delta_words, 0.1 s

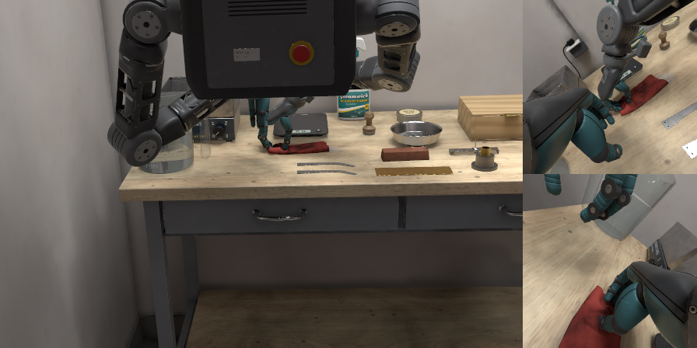R 15 707 2050, 3 100 0, -100 3 3, 25, tips 15 25 124, 21 66 125, 4 66 124, -13 68 122. L -22 603 1922, 0 100 -1, -4 -1 -100, 36, tips 15 -21 124, 21 -72 125, 4 -73 125, -13 -72 121. Base. Camera 1622, -2 36 93, 100 4 0

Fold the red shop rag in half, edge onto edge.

R right 1 down 5 near 1 tipaway 0 close 2t500505500i500497501m500499502r500495500 L near 1 close 1t500500500m500499500r500500500 B500500500
